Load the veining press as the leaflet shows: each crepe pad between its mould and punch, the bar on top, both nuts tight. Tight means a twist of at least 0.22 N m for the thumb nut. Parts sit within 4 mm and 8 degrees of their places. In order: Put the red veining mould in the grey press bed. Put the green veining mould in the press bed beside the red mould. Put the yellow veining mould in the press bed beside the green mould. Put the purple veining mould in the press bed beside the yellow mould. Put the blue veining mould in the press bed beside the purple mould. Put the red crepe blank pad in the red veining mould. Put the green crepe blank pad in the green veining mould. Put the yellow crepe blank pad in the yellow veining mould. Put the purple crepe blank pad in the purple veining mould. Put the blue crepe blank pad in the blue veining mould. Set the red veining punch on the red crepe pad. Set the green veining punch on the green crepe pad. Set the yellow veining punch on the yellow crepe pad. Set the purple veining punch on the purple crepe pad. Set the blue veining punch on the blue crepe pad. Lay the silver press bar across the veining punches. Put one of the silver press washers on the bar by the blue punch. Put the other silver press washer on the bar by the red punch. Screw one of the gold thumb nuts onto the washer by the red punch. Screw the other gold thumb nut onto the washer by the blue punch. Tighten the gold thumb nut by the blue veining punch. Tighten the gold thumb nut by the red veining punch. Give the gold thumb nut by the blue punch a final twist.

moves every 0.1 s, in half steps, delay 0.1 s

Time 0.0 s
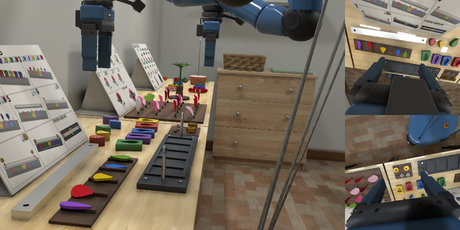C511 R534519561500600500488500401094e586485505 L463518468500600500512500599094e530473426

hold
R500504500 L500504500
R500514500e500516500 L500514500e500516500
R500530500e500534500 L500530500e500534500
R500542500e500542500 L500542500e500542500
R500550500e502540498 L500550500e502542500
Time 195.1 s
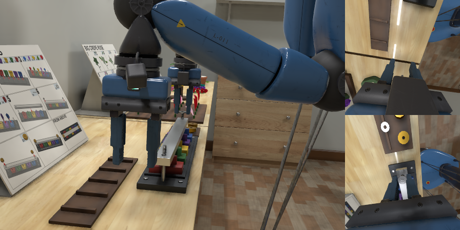C511 R514554533500600500599500488023e587512508 L492548393500600500599500488042e568512403

hold
R500502502
hold
R500500500
hold
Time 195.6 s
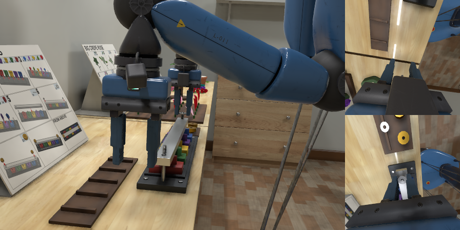C511 R514554533500600500599500488023e588512507 L492548393500600500599500488042e568512403

hold
R500502500
R502504500
R500506500
R498508500
R498508500
R500508500
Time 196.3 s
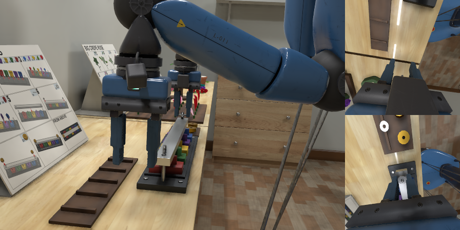C511 R514556534500600500599500488023e588512507 L492548393500600500599500488042e568512403

R500506500
R500504498
hold
hold
hold
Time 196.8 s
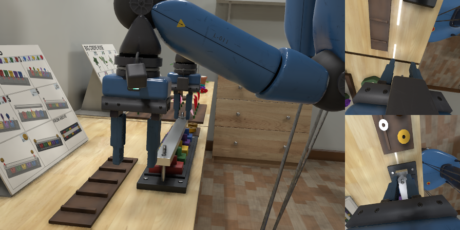C511 R514557533500600500599500488023e588512507 L492548393500600500599500488042e568512403

R500500500500500500509
hold
hold
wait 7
R500492500
R498484502
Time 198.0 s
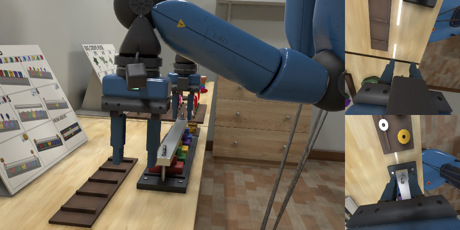C511 R514557533500600500599500488032e588512507 L492548393500600500599500488042e568512403

R498472511
R499466521
R499478541
R498496562
R497510568
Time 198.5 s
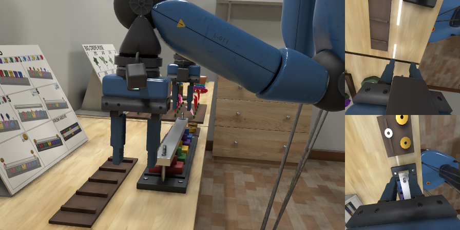C511 R513551540500600499599500488032e583512509 L492548393500600500599500488042e568512403

R499518568
R497524568
R495528569
R496528564
R499528560
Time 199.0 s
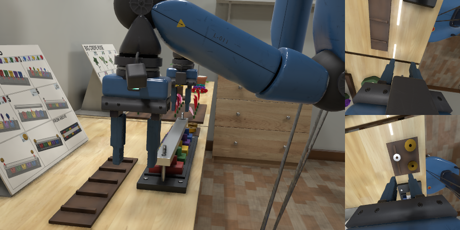C511 R512557560500600499599500488032e575512514 L492548393500600500599500488042e568512403

R500536545
R498542529
R499536515
R501526504
R500516500
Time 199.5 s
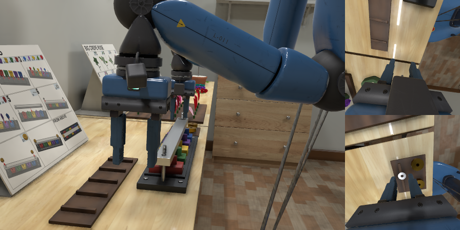C511 R512567569500600499599500488032e573512517 L492548393500600500599500488042e568512403

R500510498
hold
hold
hold
R500502500
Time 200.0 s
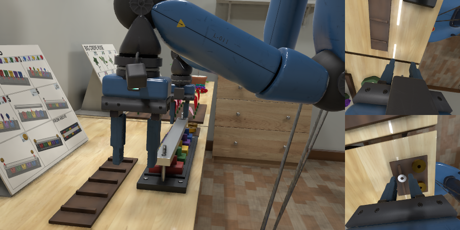C511 R512569568500600500599500488032e573512517 L492548393500600500599500488042e568512403

R500504500
R498506500
R498508500
R500508498
R502508498
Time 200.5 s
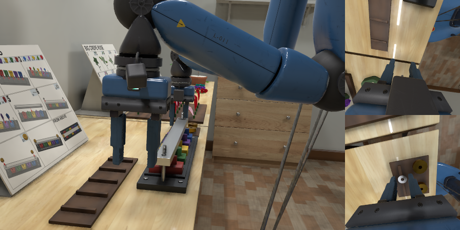C511 R512571568500600500599500488032e573512517 L492548393500600500599500488042e568512403

R502506498
R500504498
hold
hold
R500500502500500500497
hold
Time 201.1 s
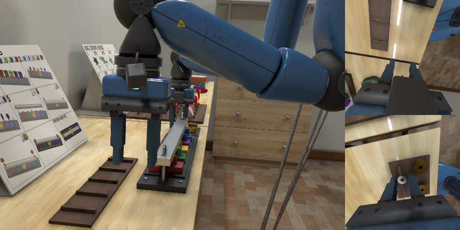C511 R512572568500600500599500488032e573512517 L492548393500600500599500488042e568512403

hold
hold
hold
hold
hold
R500498500500500500497
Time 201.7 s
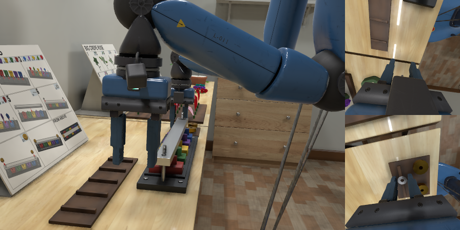C511 R512572568500600500599500488029e573512517 L492548393500600500599500488042e568512403

hold
R500500500500500500497
hold
R500500500500500500497
hold
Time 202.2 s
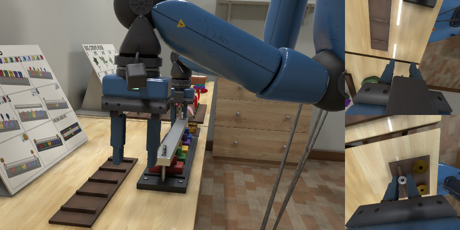C511 R512572568500600500599500488023e573512517 L492548393500600500599500488042e568512403

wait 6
R500490500
R500480498
R500466498
R498452492
R496444474
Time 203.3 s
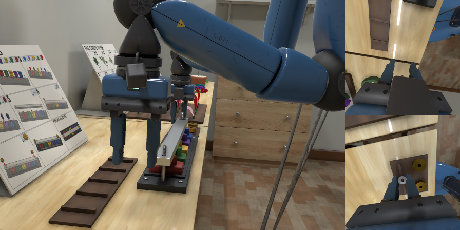C511 R512566568500600500599500488023e573512517 L492548393500600500599500488042e568512403

R495442452
R494448438
R494456430
R492466422
R491474418
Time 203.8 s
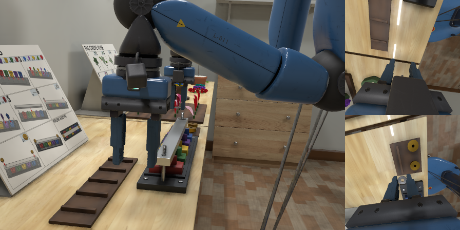C511 R510552552500600500599500488023e577512512 L492548393500600500599500488042e568512403

R491486416
R491496416
R491500418
R491500418
R491500416
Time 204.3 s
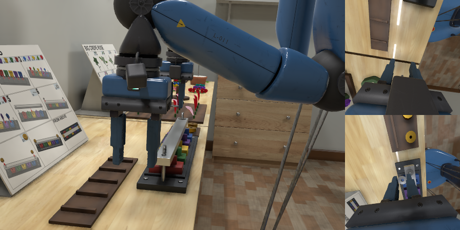C511 R507549527500600500599500488023e582512510 L492548393500600500599500488042e568512403

R489500414
R491502414
R491502414
R490500412
R488498412
